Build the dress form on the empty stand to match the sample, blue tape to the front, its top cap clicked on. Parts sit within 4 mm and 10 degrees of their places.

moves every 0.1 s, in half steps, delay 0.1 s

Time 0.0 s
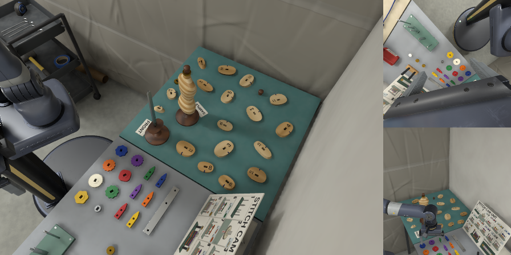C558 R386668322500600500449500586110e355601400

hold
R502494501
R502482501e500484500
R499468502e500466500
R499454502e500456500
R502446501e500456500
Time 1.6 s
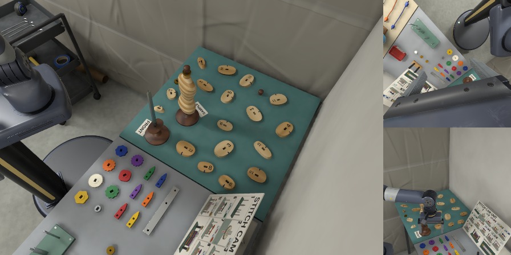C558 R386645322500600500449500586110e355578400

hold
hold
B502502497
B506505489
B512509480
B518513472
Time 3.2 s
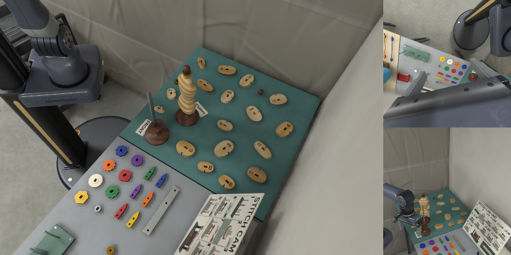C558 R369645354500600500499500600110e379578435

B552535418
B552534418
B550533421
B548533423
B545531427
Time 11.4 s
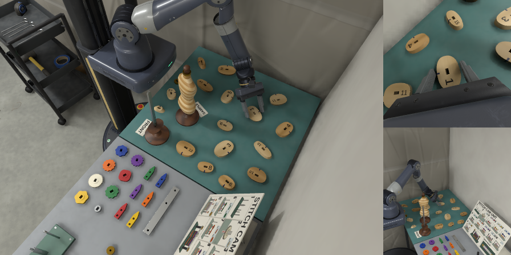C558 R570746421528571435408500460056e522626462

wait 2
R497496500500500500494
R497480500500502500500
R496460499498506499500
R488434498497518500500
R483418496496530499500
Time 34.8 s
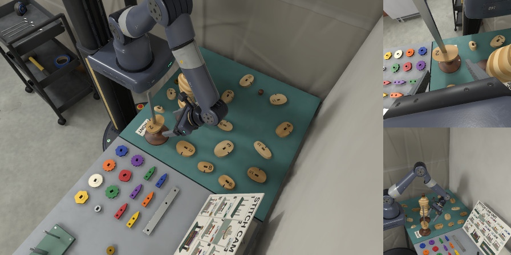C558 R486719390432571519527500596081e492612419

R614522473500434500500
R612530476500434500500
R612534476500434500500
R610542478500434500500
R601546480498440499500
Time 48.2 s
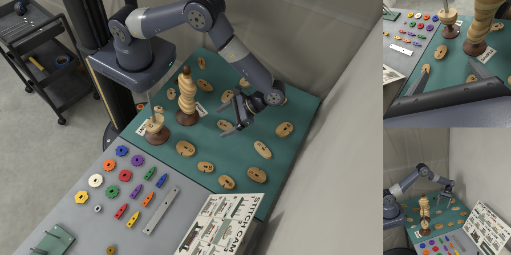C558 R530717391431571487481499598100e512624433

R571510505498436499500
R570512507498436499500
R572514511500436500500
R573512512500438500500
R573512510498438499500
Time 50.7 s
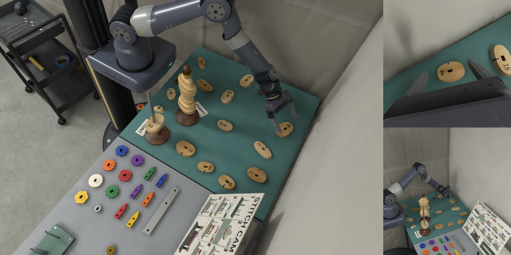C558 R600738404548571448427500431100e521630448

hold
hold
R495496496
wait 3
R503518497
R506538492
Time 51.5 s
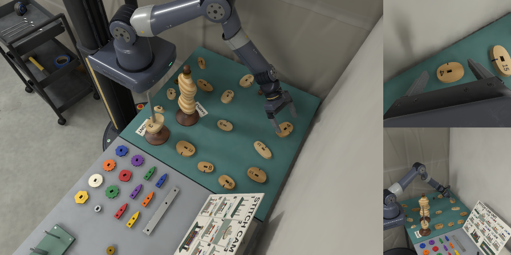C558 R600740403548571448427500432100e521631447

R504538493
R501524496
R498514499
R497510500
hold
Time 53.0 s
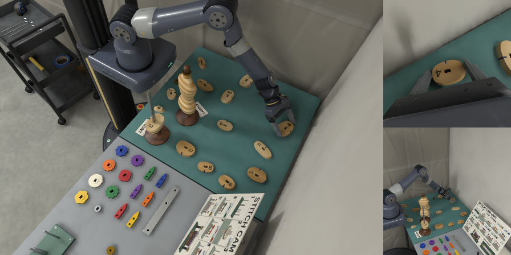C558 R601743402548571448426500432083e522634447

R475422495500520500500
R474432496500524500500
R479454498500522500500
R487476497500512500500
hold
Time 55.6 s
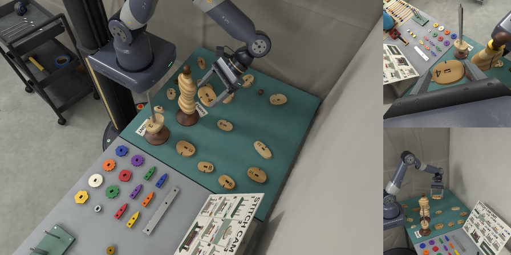C558 R506680397432570479471500596083e483591443

R387454504500568503500
R390462506500566503500
R386470508500566500500
R391482508500562497500
R411494509500550497500
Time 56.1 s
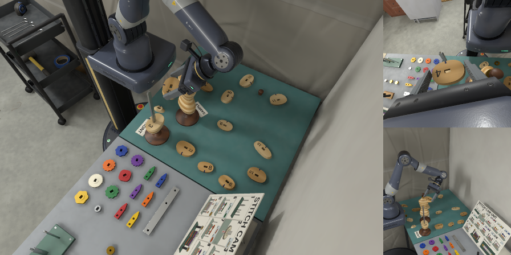C558 R473670399433570527537500593083e466586439

R437506507498534499500
R463514503498518499500
R479518500498508499500
R493514499
R497508500
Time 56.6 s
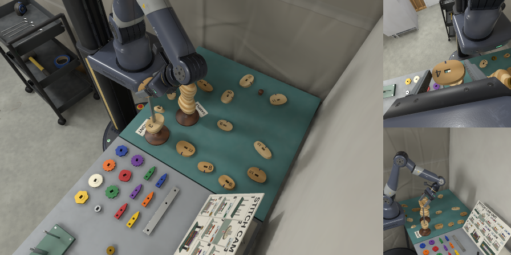C558 R463673399440571538553500585083e461585437

hold
hold
R498500499
hold
hold
hold
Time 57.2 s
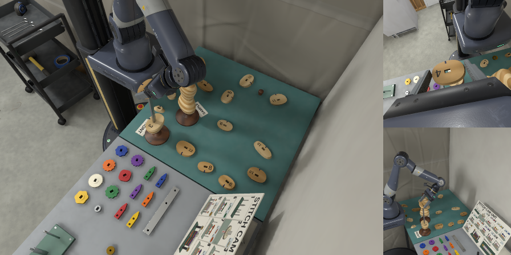C558 R463674399440571537553500585083e461585437

R500500503
hold
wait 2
R498504499
R497510497
R497516497
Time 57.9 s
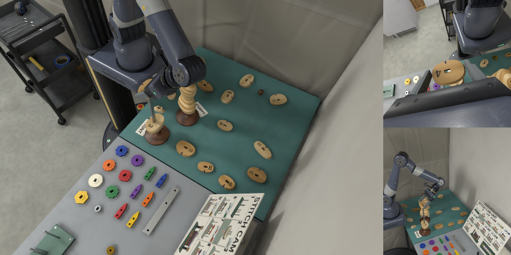C558 R463675399440571537553500585083e461585436

R498520499
R500518500
R499514502
R499508502
hold
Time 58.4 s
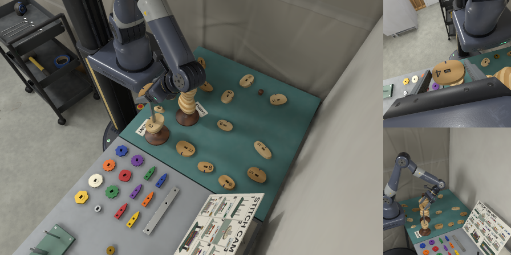C558 R463679399440571537553500585083e463587434

hold
R499524502
R497550500
R497568500
R498576499
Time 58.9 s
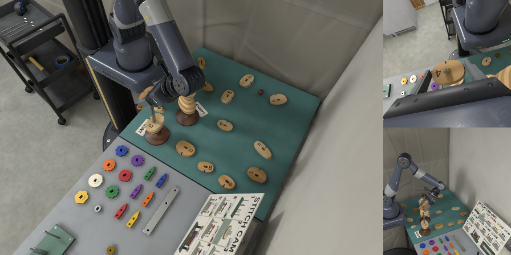C558 R463689399440571537553500585083e465589429

R498580499
R501578498
R500576500
R500572500
R500568500
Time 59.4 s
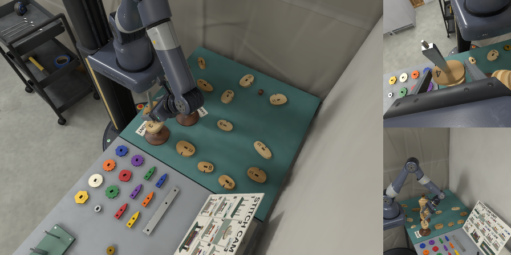C558 R463708399440570538553500585083e473599418

R501560498
R500546500
R500530500
R500516500
R500508500500500500514
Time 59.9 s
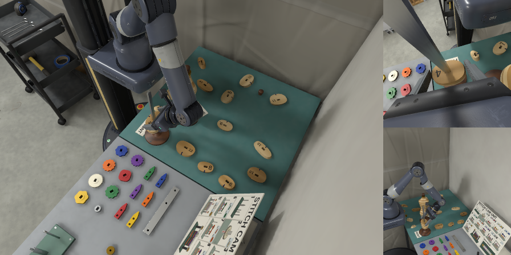C558 R463721399440570538553500585083e476606412

hold
hold
hold
hold
R499500502
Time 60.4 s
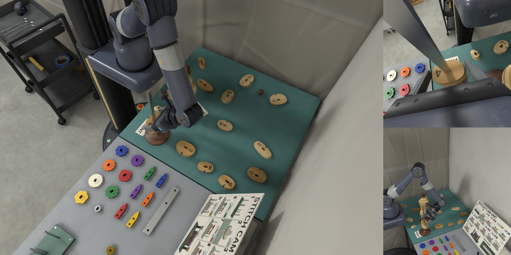C558 R463721399440570538553500585094e476607412

hold
hold
R514486493
R533474486
R559466479498496499500
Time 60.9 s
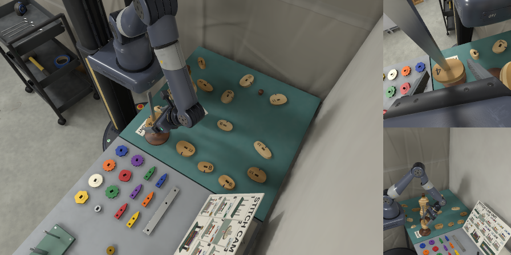C558 R467719397440570538553500585097e477606413

R584462475497494497472
R602466479498490496500
R611474489500484497500
R611484508500478497500
R607494525500472497500
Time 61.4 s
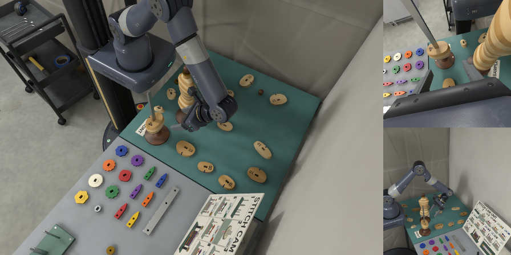C558 R494711393437573529541500591069e489609419

R603502545498462499500
R596508563500454500500
R587512574500448500500
R577518576500444500500
R568524578500440503500
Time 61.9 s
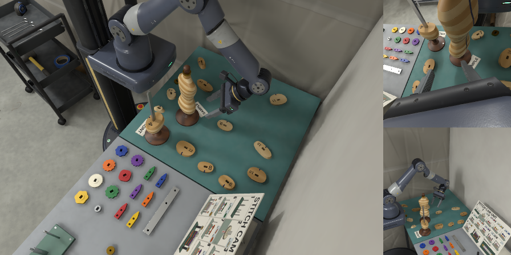C558 R520714410431572499498500600069e506612437

R561528580500438503500
R553532576500440500500
R547536574500438500500
R540538573500438500500
R536542575500438500500
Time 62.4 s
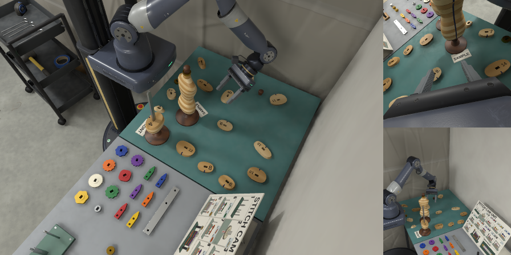C558 R534723431442571460443500582069e515616461

R531546571500442500500
R525546563500448500500
R517542548501462498500
R510538532501474498500
R504528517501486498500
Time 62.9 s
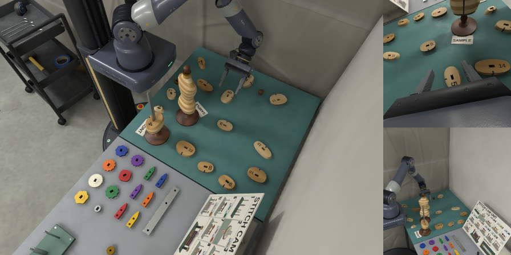C558 R541735446464571439414500551069e519621477

R501518508500494500500
R500512503
R497508500
hold
hold
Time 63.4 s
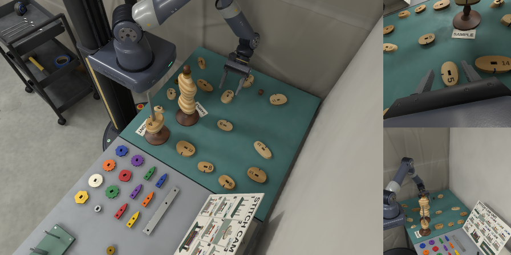C558 R541738447465571438413500549069e520624479

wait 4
R497498497
hold
R498498499
hold
R498502499
R497518495
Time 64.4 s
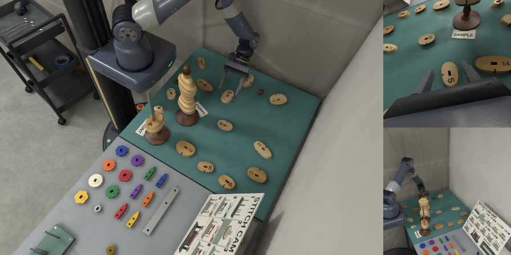C558 R541739447465571438413500549069e520624478

R495534490500502500500
R495536493
R497528497
R498516499
R498508499
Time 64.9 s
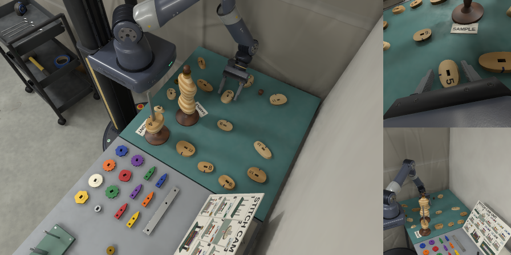C558 R541746446464570439413500550069e523630478

hold
hold
R497498500501500498479
hold
hold
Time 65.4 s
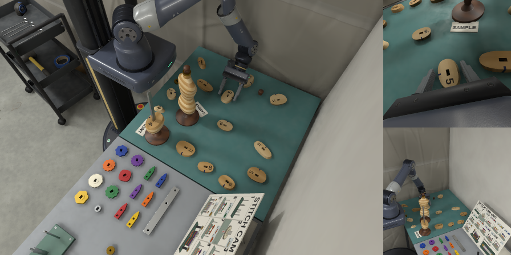C558 R541747446465571439413500550055e523630478

hold
R498496499
R498480499500502500500
R496460499500504500500
R490436497500512500500
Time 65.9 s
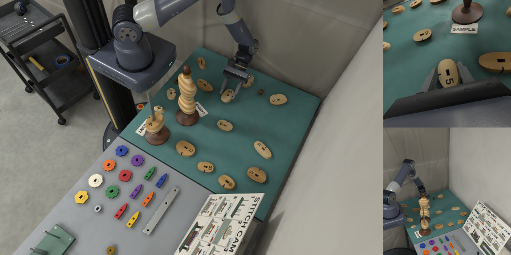C558 R541743446464571439414500551050e522626477

R487422494500520500500
R485430493500522500500
R487450494500520500500
R491472498500514500500
hold
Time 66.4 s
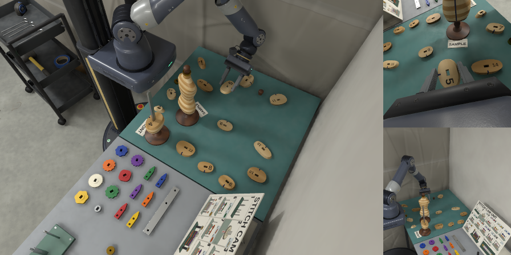C558 R538728445455571447424500565050e516616473

hold
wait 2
R492486491500508500500
R487472481500522500500
R480464468501538498500
R475460458501552498500
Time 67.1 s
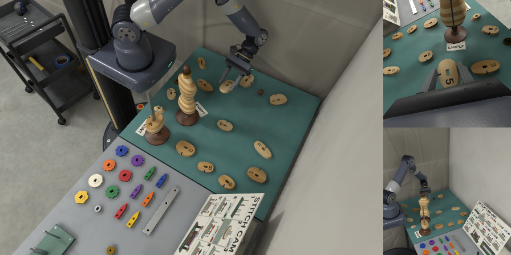C558 R536723441447571455435500576050e515614468

R472460453501560498500
R472462453501564498500
R473462451501564498500
R475460450500564500500
R475458450498566499500
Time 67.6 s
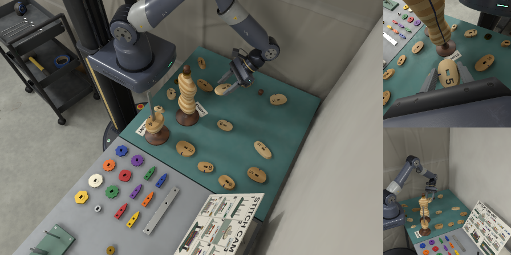C558 R530713429432573489483500599050e510612449

R476460451498564499500
R476460451500562497500
R473460451500564497500
R469456450500564500500
R468454452500564500500
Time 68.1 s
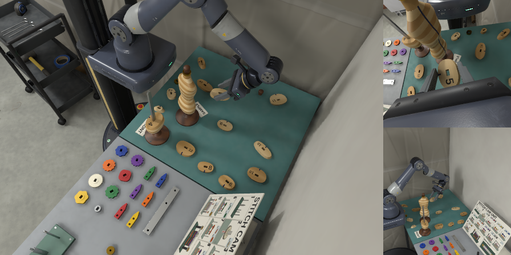C558 R523701414441574533548500588050e499609432

R466456453500564500500
R463454453500566500500
R458454457500564500500
R453454460500562500500
R443452465502564501500
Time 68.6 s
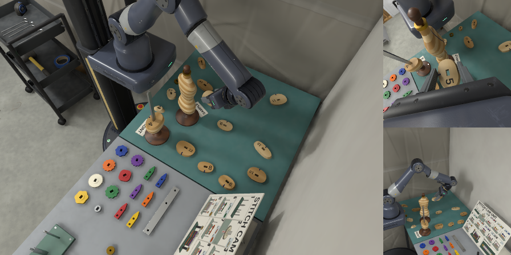C558 R514690403467574559587500550050e482602421

R432452472503564503500
R422450484504564501500
R411448493503564500500
R402450501503562500500
R395454506503558500500
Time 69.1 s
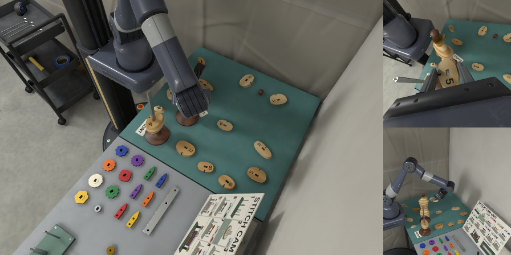C558 R494677397506572569600500491050e458590424

R396462509503552500500
R401474508502544501500
R421490507502532501500
R445504503500522500500
R469514500500512500500
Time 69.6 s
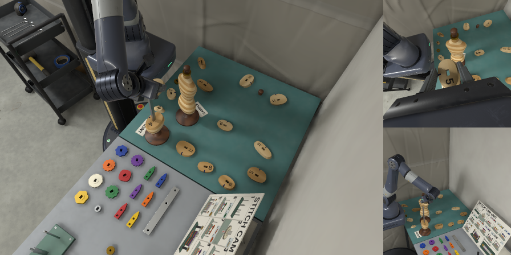C558 R469670399535571562587500451050e443584434

R486516501
R496512502502500501500
R499508502
hold
R500502500
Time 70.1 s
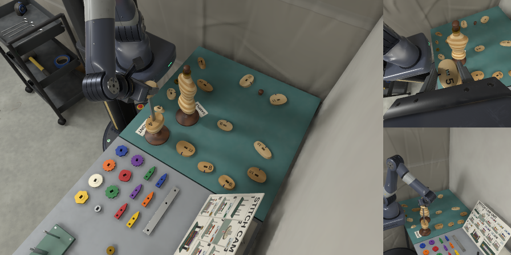C558 R466674399537570561585500447050e442584433

hold
hold
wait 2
R502498501
R503500503
hold
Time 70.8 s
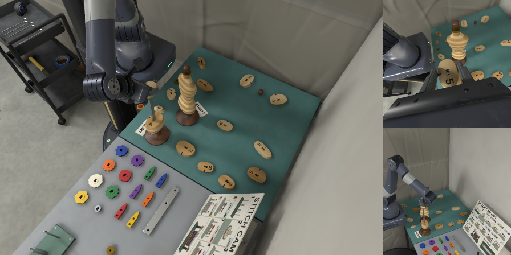C558 R466674399537570561585500448050e442584433

hold
R499498502
hold
R500502503
R498506506
R498512506
R499518504
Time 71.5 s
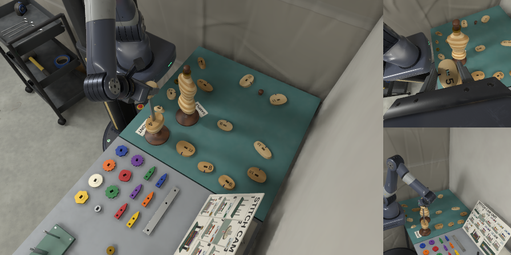C558 R466676400537570561585500448050e442584433

R499520502
R500518500
R499512502
hold
hold
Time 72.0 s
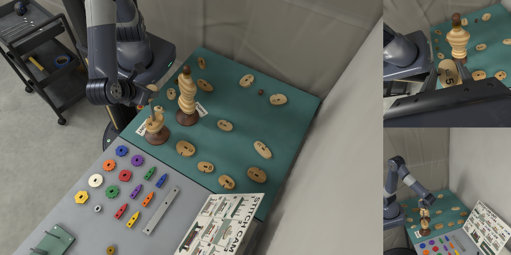C558 R466679400537570561585500448050e442585431

hold
R500524500
R500548500
R499566502
R497570500
R497572500
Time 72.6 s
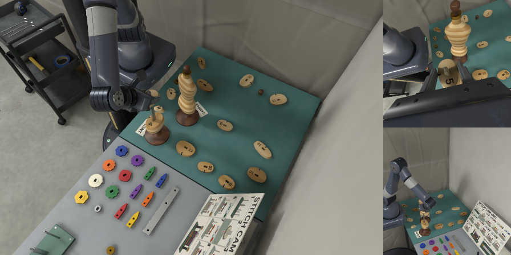C558 R466690400537570561585500448050e442589422

R499572502
R499572502
R500572500
R500568500
R499558502
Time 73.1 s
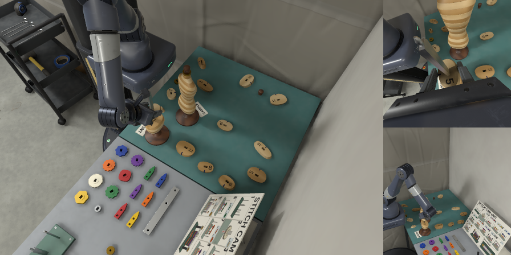C558 R466710400537570561585500448050e443599409

R500542503497500500500
R499526502
R499514502
R500508500500500500514
hold
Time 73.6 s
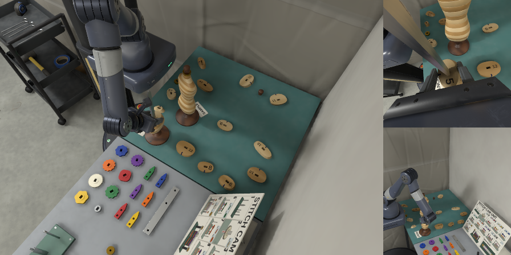C558 R466718400537571560585500447050e443603405

hold
hold
hold
hold
R495484488499500502500
R493470471497496503500
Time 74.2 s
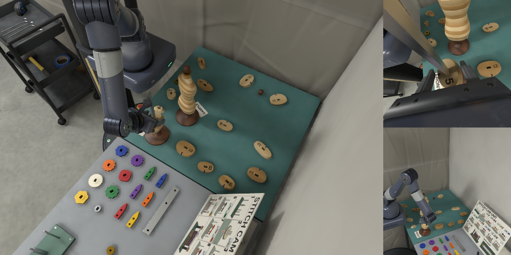C558 R466719400537571560585500447064e443603405

R508468447490482505500
R532476428482466509500
R562494421475456511500
R583510424471448510500
R591522433469446505500
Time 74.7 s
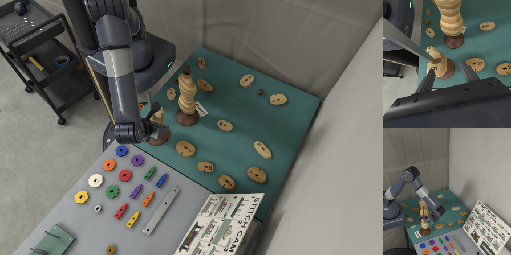C558 R477714381512583554597500477064e456604406

R594526438469444503500
R596530440470446498500
R599532439471446497500
R597534441471446494500
R599536442472448492500
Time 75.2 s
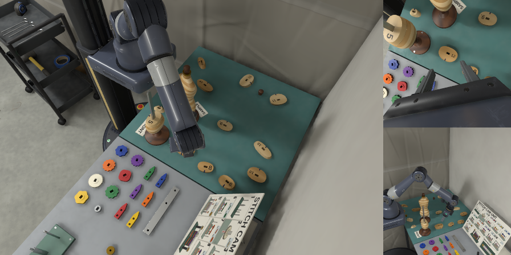C558 R501721365492594533597500524064e476614404

R600540441473448488500
R600544441473450485500
R591542446476454482500
R578540451480458483500
R557538464485470487500
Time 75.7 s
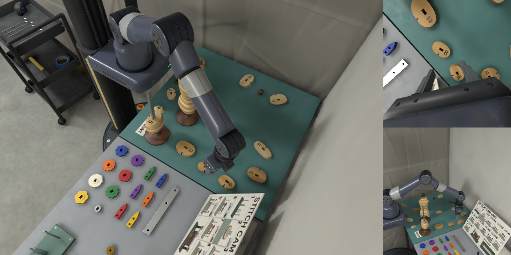C558 R529733349495600506574500567064e489629403

R535536477489482491500
R517528489494490492500
R507520495
R498512499498498499500
R497508500
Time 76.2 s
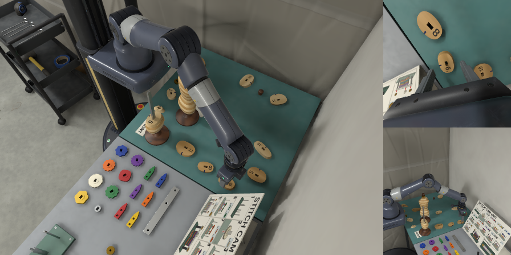C558 R534740345500600500567500574064e492635402

hold
R499500502
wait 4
R497498500
hold
hold
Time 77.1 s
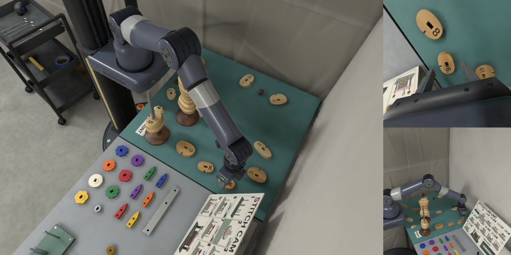C558 R534741345500600500567500574064e492635401

hold
R499516502
R497534500500502500500
R497534500
R497524500
R499514502
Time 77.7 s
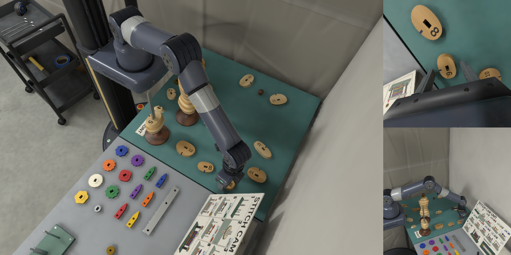C558 R534747345499600500568500574064e493639400

R499510502
hold
hold
R499498502500500500478
hold
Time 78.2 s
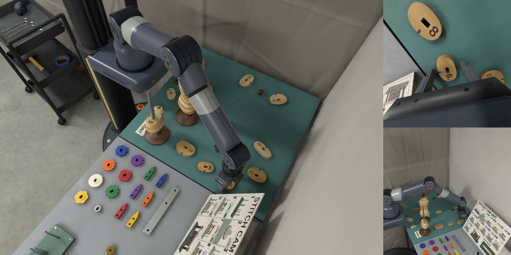C558 R534749345499600500568500574059e493640400

hold
hold
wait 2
R500498500498500499496
hold
hold
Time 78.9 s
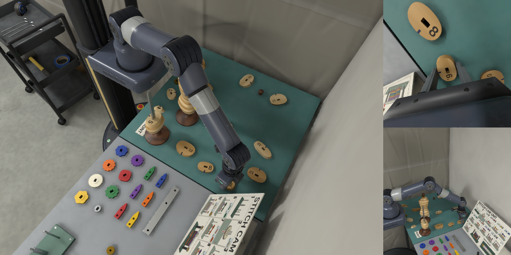C558 R534749345500600500568500574045e493640400

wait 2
R497480503500502500500
R494460508500506500500
R485448530500518500500
R476448556502534501500
R471464578502548501500
